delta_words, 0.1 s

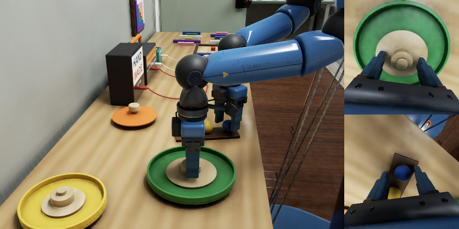R 157 454 861, 0 100 0, 59 0 -81, 56. L 40 447 646, 0 100 0, -2 0 -100, 72. Base. Camera 495, -1 44 90, 100 1 0

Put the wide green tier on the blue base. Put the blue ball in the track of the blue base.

R down 7 near 1 tipaway 0 L down 6 tipaway 0
